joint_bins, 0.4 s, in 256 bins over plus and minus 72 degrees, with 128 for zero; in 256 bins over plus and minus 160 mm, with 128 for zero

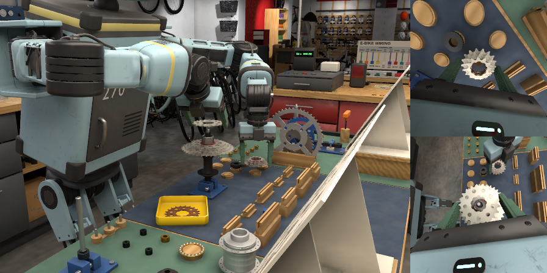R joints 105 34 -95 119 -80 47 -18, 355 23 206, -9 64 -76, 99 15 1, 87. L joints 99 46 -107 109 80 -72 2, 427 222 48, 0 0 -100, 88 47 0, 75. Torso joints 493. Camera 833 -931 451, -44 86 -26, 89 45 0

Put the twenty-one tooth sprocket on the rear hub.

127 128 128 128 127 127 129 178 128 128 128 128 128 128 128 150 128
